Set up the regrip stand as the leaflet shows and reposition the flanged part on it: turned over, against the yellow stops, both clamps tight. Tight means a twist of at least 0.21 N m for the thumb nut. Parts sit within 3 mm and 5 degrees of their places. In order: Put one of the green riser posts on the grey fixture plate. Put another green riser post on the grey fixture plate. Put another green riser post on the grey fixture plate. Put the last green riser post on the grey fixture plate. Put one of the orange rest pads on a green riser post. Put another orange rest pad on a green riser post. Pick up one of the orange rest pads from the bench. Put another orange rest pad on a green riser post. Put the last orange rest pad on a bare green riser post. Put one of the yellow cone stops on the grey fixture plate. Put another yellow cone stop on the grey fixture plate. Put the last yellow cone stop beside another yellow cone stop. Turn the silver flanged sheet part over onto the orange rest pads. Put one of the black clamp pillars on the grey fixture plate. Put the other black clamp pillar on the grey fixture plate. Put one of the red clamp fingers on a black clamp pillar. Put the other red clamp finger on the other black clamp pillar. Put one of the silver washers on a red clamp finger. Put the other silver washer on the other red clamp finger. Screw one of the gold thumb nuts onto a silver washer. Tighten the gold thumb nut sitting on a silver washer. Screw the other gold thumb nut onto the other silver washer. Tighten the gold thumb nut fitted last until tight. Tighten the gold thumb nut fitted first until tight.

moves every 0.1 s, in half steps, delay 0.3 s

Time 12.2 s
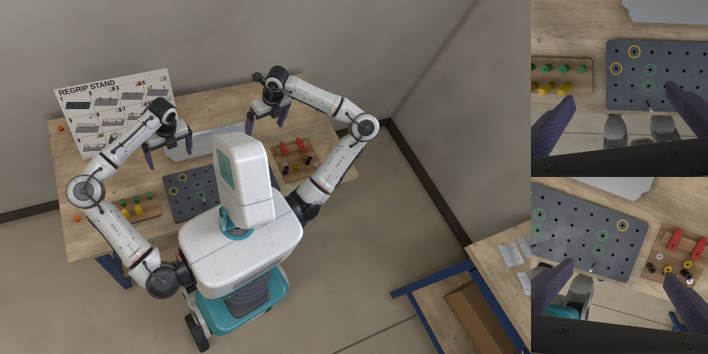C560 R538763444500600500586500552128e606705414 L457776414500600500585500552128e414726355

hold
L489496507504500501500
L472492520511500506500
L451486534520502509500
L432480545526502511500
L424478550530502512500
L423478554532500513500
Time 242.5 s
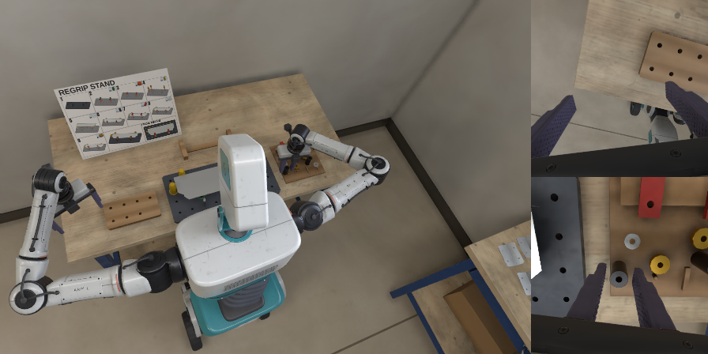C560 R572831445500600500597500523038e635752405 L389795363500600500571500570128e385761296

hold
hold
hold
hold
hold
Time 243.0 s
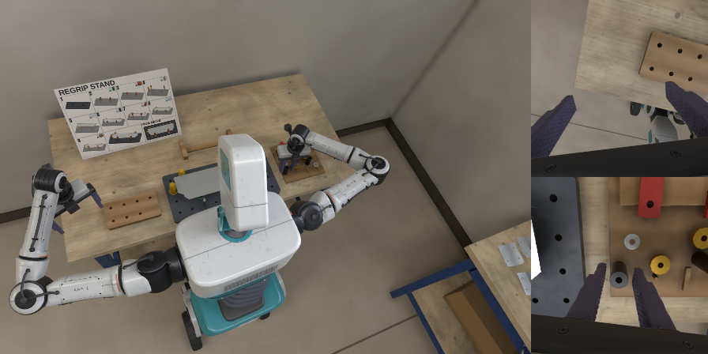C560 R572831445500600500598500522038e635752405 L389795363500600500571500570128e385761296

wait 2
R500492500
R501484498
R501470498
R501456498
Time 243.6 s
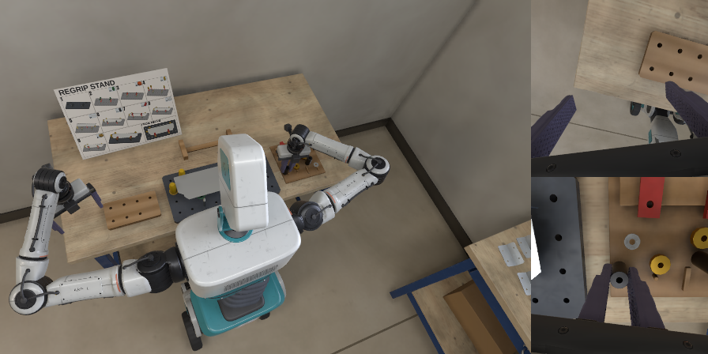C560 R572831445500600500598500522023e635752405 L389795363500600500571500570128e385761296

R501436498
R498422499
R494420498
R489428496
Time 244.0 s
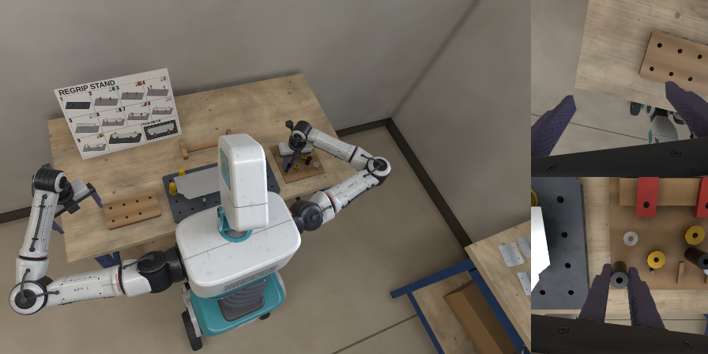C560 R573823444500600500598500522023e635752404 L389795363500600500571500570128e385761296

R477442488
R461458478
R443478468
R431490462499498502500
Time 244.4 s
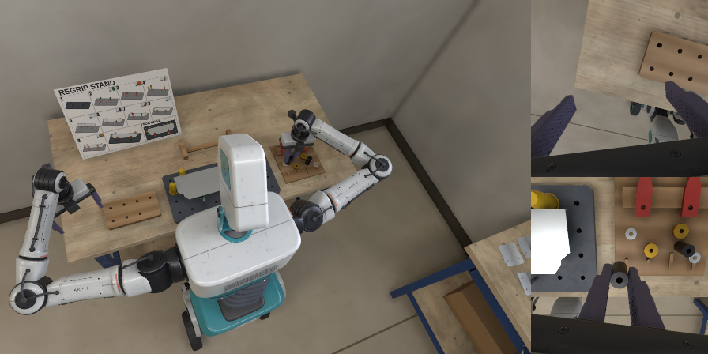C560 R571806444500600500598500522023e635749404 L389795363500600500571500570128e385761296

R427498459
R426500458
R426500458e447458537
R424496457
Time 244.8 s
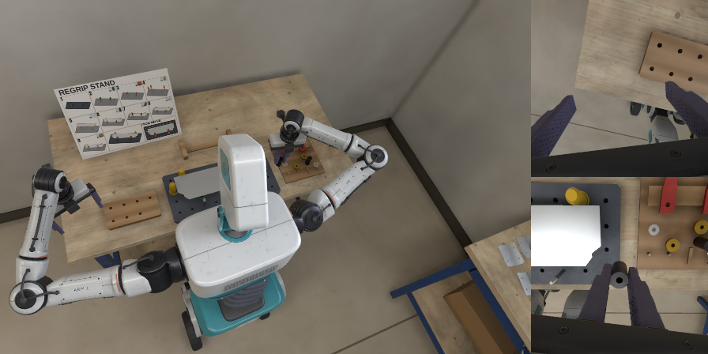C560 R558802437500600500597500523023e629743410 L389795363500600500571500570128e385761296

R424496457
R426498458
R426498456e427466528
R426498456
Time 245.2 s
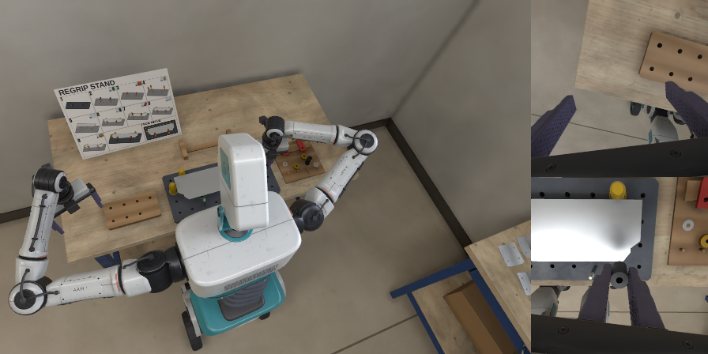C560 R541802427500600500597500523023e618734419 L389795363500600500571500570128e385760295

R426500458
R424502457e414472517
R425500460
R427496461
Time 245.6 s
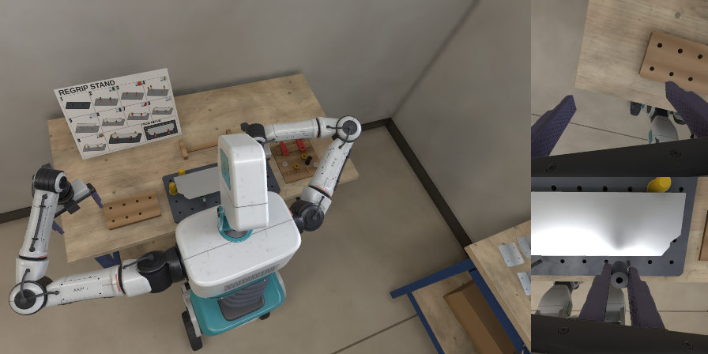C560 R525802418500600500597500523023e602727426 L389795363500600500571500570128e385760296

R426496458e415480501
R426496456
R424496455
R428500457e417490489
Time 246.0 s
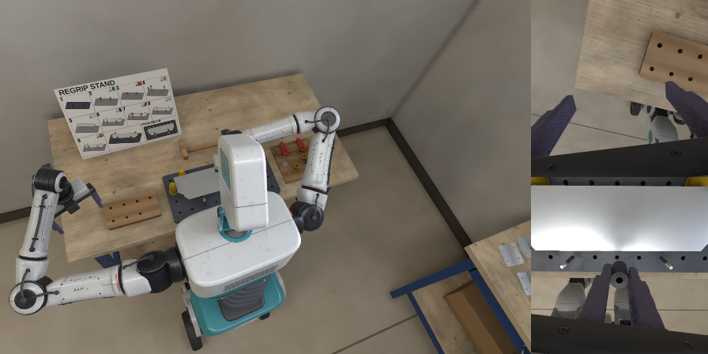C560 R509802409500600500597500523023e582721429 L389795363500600500571500570128e385761296

R438506464
R452512473
R475520487
R492526497
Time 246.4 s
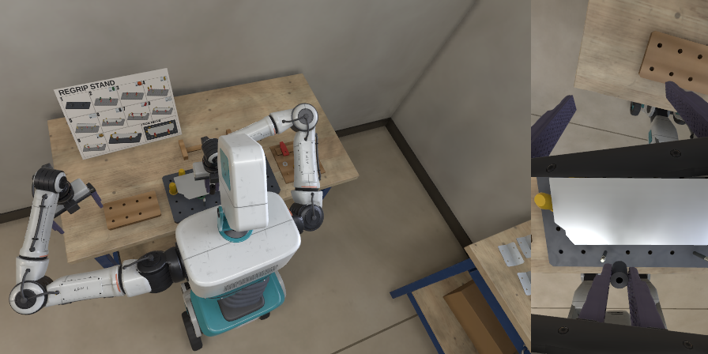C560 R493802400500600500597500523023e563718427 L389795363500600500571500570128e385761296

R499522502
R500514500
R500508500
R500506500
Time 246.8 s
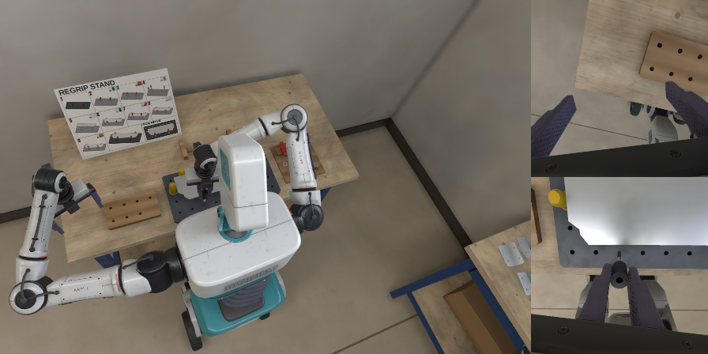C560 R488806397499600500597501523023e555720427 L389795363500600500571500570128e385761296

hold
hold
hold
R499502502
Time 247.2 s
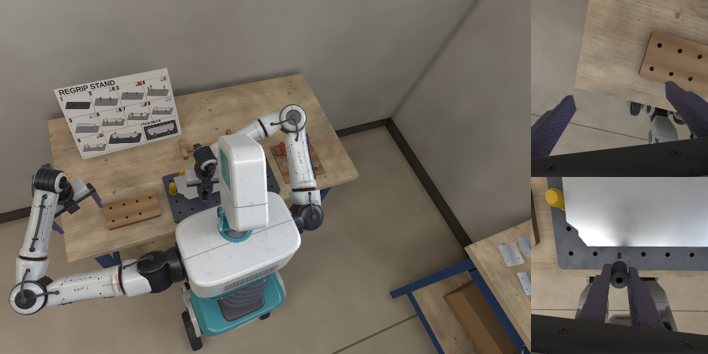C560 R488808397499600500597501523023e554721427 L389795363500600500571500570128e385761296

R499506504
R497510503
R497510501e496500501
R499508502
R500506500
R501508498
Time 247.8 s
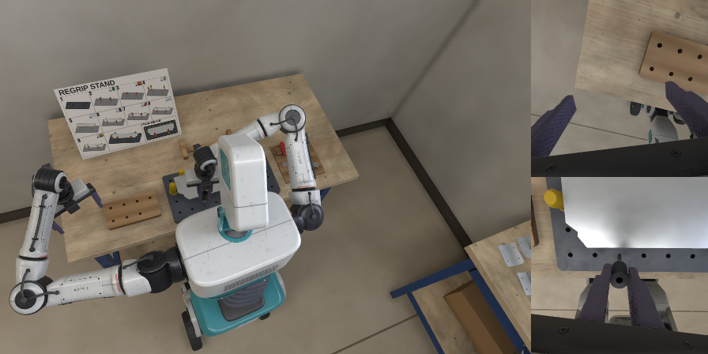C560 R487810398499600500597501523023e554722428 L389795363500600500571500570128e385761296

R501508498
R501508498
R501510498
R501510498
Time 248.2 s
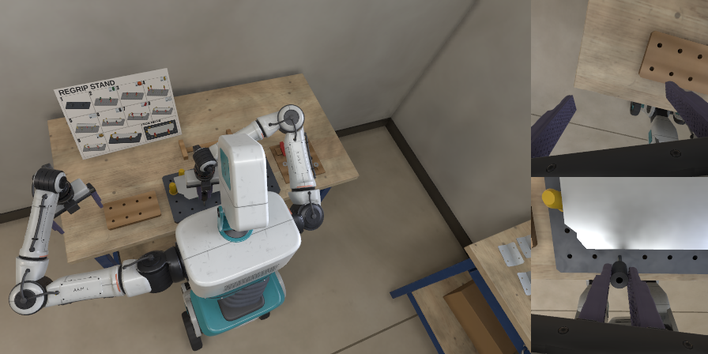C560 R487812398499600500597501523023e553722428 L389795363500600500571500570128e385760296

R501510498498500499500
R501512498
R500512500
R500510500
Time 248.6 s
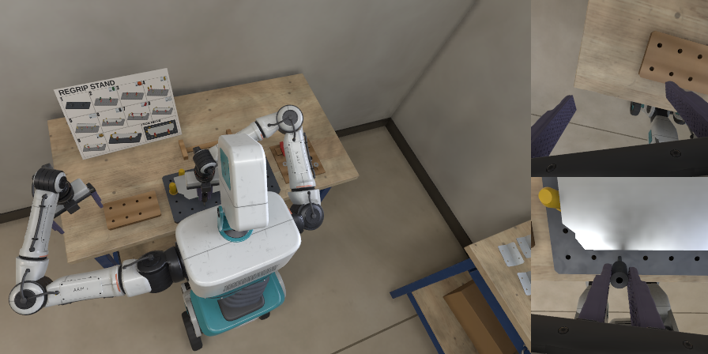C560 R487814398499600500597501523023e552723428 L389795363500600500571500570128e385760296

R500510500
R500510500
R500510500
R500510500
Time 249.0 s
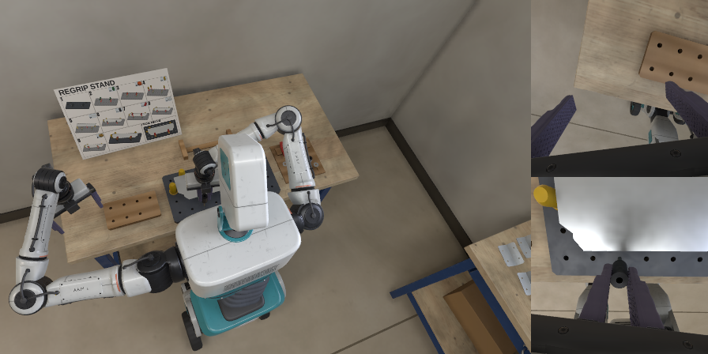C560 R487816398499600499597501523022e552724429 L389795363500600500571500570128e385760296

R500512500
R500494500
R500490500
hold
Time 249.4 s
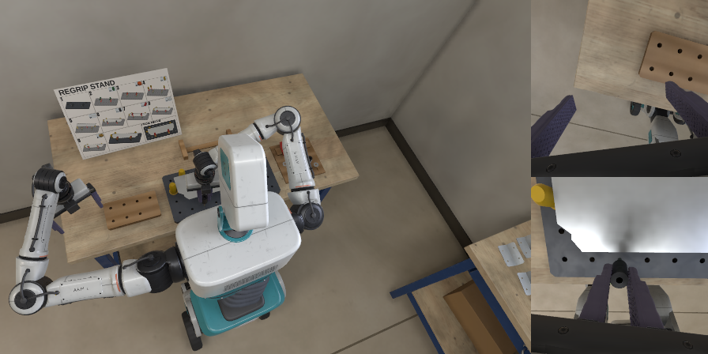C560 R487818398499600499597501523022e551726429 L389795363500600500571500570128e385760296

hold
hold
hold
R500500500
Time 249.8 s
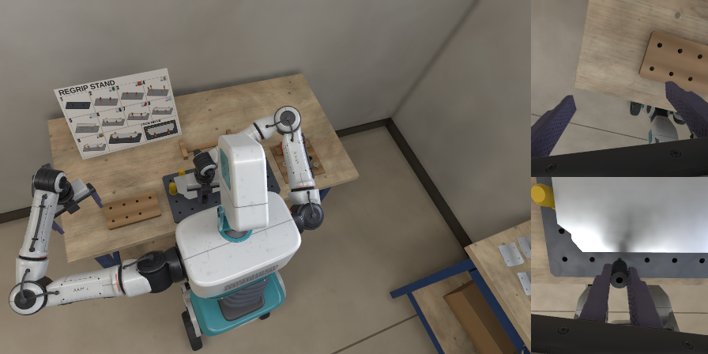C560 R487818398499600499597501523022e551725429 L389795363500600500571500570128e385760296

R500504500
R500506500
R500506500
R500506500
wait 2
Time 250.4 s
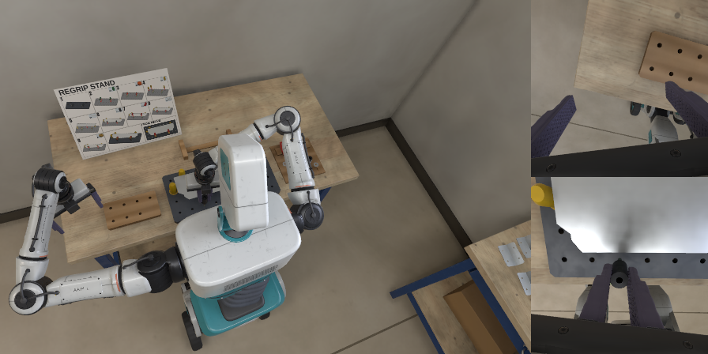C560 R487819398499600499597501523022e551726429 L389795363500600500571500570128e385760296

hold
R500504500
hold
R500504500
R500504500
hold
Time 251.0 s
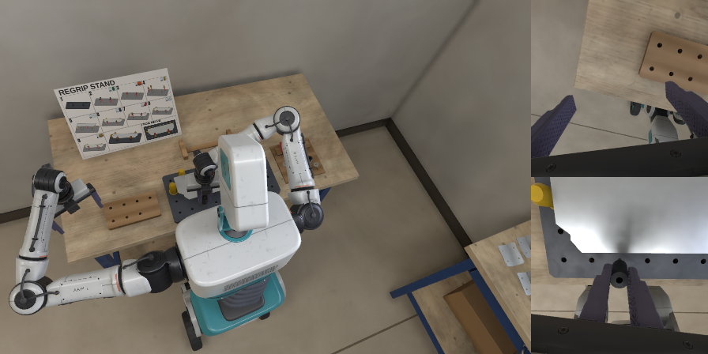C560 R487819398499600499597501523022e551726429 L389795363500600500571500570128e385760296

R500504500
R499504502
R499506502
hold
R500504500
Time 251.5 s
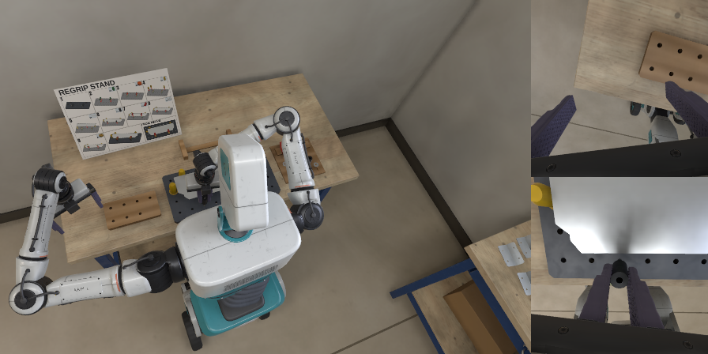C560 R487820398499600499597501523022e551726429 L389795363500600500571500570128e385760296

R500504500
R500504500500500500500
R500506500
R500506500498500499500
hold
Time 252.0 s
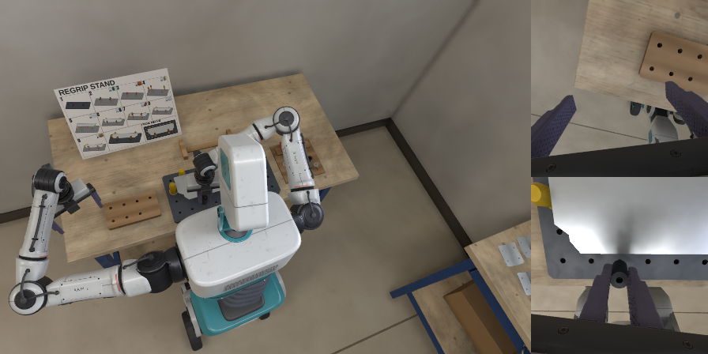C560 R487820398500600499597501523022e551727429 L389795363500600500571500570128e385760296

R500502500
R500502500
R500504500
R500506500
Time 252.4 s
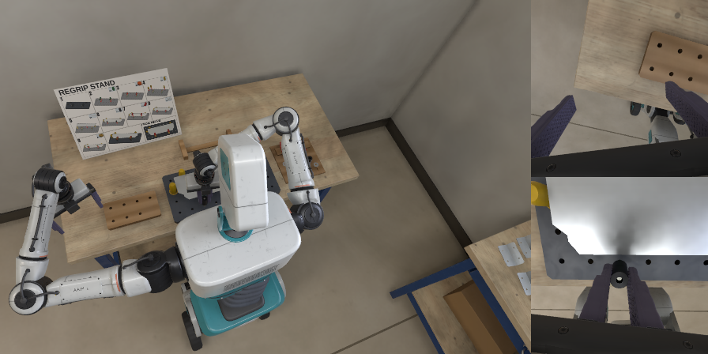C560 R487821398500600497597501523022e551728430 L389795363500600500571500570128e385760296

R501506498
R501506498
R501506498
R500506500
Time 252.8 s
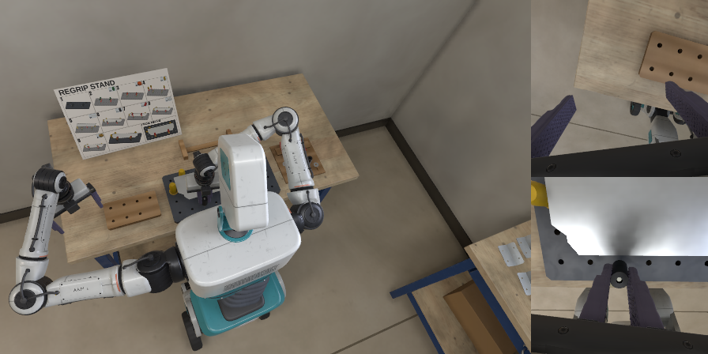C560 R487822398500600498597501523022e551728430 L389795363500600500571500570128e385760296

R500504500
R500504500
R500504500
R501504498
